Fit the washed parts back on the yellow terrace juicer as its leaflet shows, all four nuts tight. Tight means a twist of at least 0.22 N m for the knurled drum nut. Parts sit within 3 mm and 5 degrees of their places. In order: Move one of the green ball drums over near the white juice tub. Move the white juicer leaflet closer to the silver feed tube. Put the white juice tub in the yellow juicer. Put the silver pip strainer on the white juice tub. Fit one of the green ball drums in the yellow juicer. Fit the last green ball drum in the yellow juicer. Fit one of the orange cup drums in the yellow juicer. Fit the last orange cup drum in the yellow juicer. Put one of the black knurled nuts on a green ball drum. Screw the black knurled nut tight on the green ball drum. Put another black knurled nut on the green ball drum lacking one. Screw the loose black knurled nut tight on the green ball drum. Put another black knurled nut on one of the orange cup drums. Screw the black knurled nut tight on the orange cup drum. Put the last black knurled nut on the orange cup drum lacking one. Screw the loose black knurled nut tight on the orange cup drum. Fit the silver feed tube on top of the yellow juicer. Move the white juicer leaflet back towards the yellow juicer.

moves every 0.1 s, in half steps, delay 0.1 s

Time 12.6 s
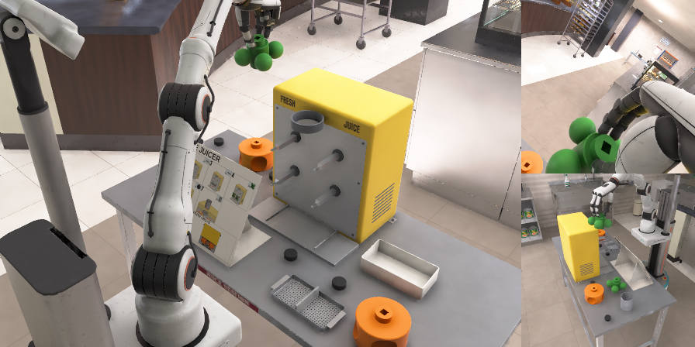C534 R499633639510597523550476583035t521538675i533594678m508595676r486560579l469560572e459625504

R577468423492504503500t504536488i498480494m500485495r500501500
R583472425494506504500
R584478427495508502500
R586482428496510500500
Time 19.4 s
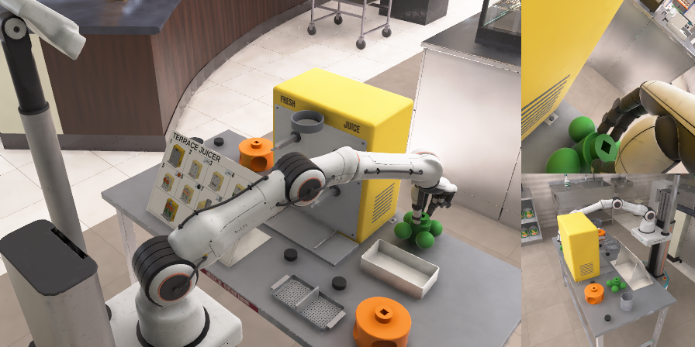C534 R623754574500600500561500580039t521535676i535595678m508597677r486561579l469560572e519667494

R498498499t500494500i500507500m500506500r500499502l500499502
Rt500490500i499509500m500509500r500499505l501498505
Rt500492500m501506500r500498505l502496506
Rt500497500i499504500m501503500r500498509l501499505
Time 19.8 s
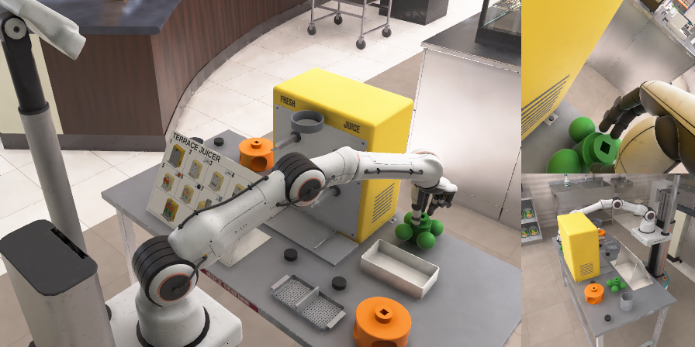C534 R623754574500600500561500580057t521527676i534604678m508605677r486559584l469557577e519667494

R499494497m501500500l500500505
R499478497m500500501r500499507l500500504
R498458495r500500503
R494444493r500500502l500500502
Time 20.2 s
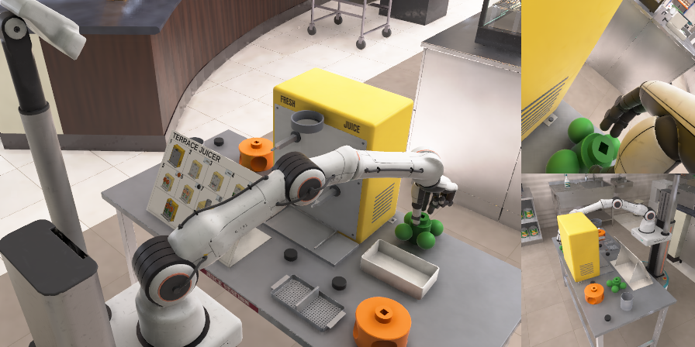C534 R623750573500600500561499580058t521527676i534606678m509606678r486557593l469556582e519665494

R489448489r500500501l501500502
R486456486
R484470485l501499501
R490484492l500499501
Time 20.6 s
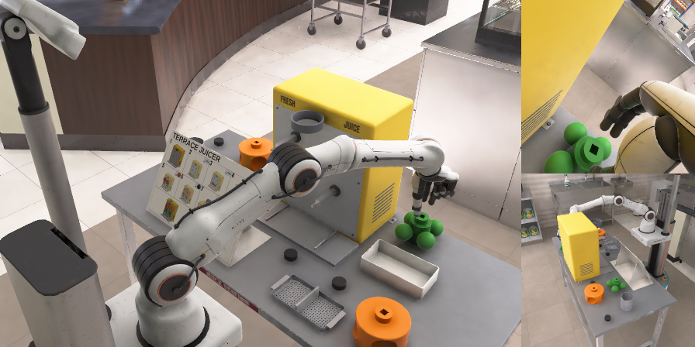C534 R621741571501600500561499579058t521527676i534606678m509606678r486557594l470556584e516657492

hold
R498500499
hold
hold
hold
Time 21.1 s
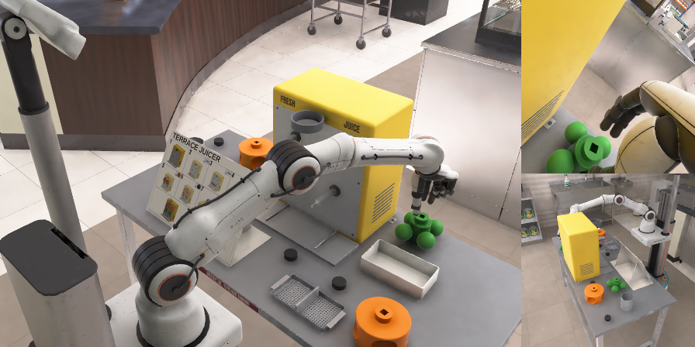C534 R621741571500600500561500580058t521527676i534606678m509606678r486557594l470555585e516657492

R496498499
R496498500
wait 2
R500494496m500499500
R508472484501502498500t500505500i500495500m500494500
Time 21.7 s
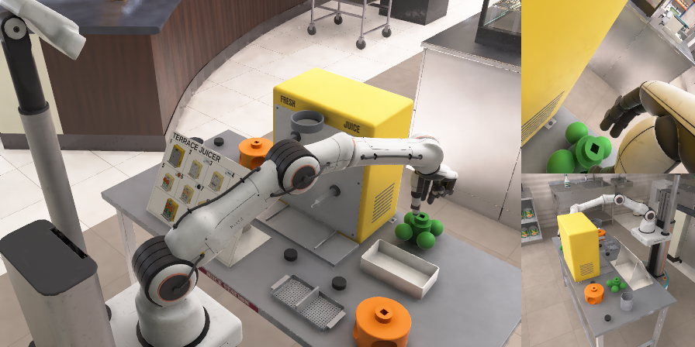C534 R620741571500600500561500580057t521527676i534606678m509606678r486557594l470555585e515657492

R517444472503506497500t500511500i500489500m500488500
R524418460504510495500t500511500i500489500
R524408454504512495500t500508500i500496500
R521402452504512495500t500502500i500497500
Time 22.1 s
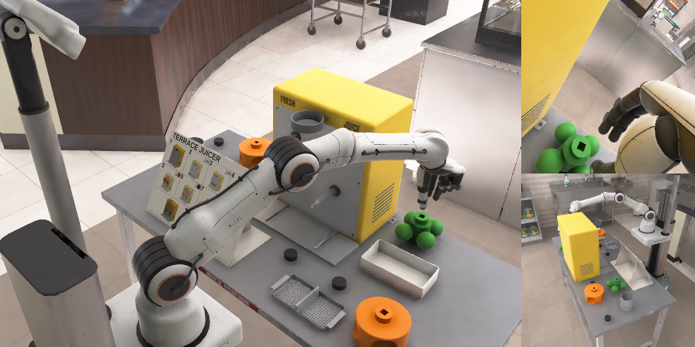C534 R624731566503600502564497577038t521536676i534596678m509595678r486557594l470555585e514652489

R514402454502512494500t500497500i500501500
R507396453500512494500t500503499i500497499m500497499r500500499l501500499
R499394459500510494500t500501500i500499500m500499500r499500500l501500500
R485394466501508496500t500503500m500498499r500500499
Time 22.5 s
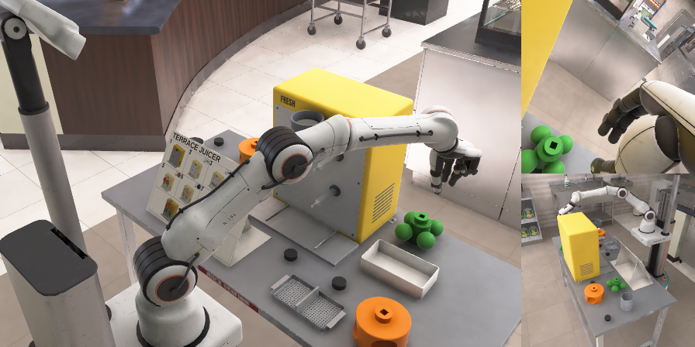C534 R628707555508600504571491570032t521539676i534593677m509592677r486557593l470555584e508640481

R471396474499508497500t501510498i499495499m500495498r500501496l500501497
R458396482499508497500t500500501i500500501m500501500r500500501l500500501
R446400490498506499500i500501500m500503501l500500501
R432408499496504500500
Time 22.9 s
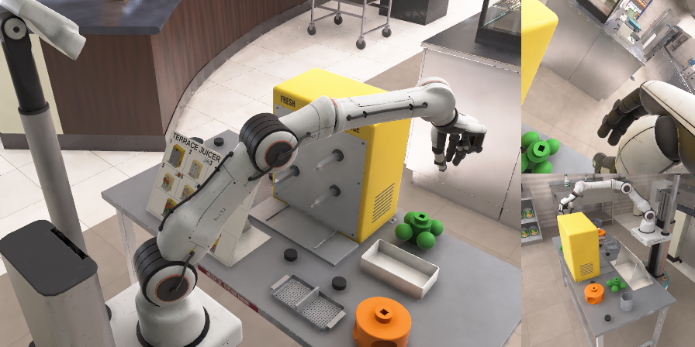C534 R622685550511599505575489565027t522543676i533592678m509591677r486557593l470556584e498629478

R422418508496504500500i500501500
R413426516495502502500
R407434520492500503500
R403444525492500503500
